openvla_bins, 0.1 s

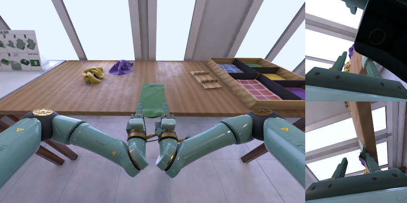R 54 43 473, 0 -64 77, -5 77 64, 54. L -54 43 476, 0 -64 77, 5 77 64, 54. Base. Head 0 42. Camera 384, 0 -74 -67

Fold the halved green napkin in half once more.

128 128 128 128 128 128 118 128 128 128 128 128 128 121 128 128 128 128 128
